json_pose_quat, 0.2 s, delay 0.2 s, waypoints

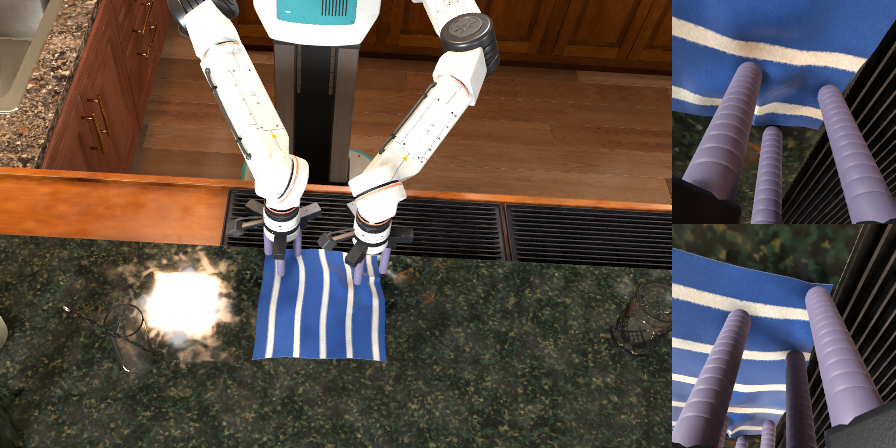R 764 -35 13, 1 0 -100, -50 -87 0, 49. L 778 134 13, 0 1 -100, -87 -50 0, 51. Camera 1596 33 1218, -61 2 -79, -3 100 5
{"right": {"position": [0.764, -0.035, 0.013], "rotation": [0.001, -0.966, 0.260, -0.003], "gripper": 0.049}, "left": {"position": [0.778, 0.134, 0.013], "rotation": [0.003, -0.866, 0.499, 0.001], "gripper": 0.051}}

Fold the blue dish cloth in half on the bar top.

{"right": {"position": [0.761, -0.027, 0.005], "rotation": [0.000, -0.966, 0.258, -0.003], "gripper": 0.039}, "left": {"position": [0.777, 0.126, 0.007], "rotation": [-0.002, -0.867, 0.499, -0.003], "gripper": 0.040}}
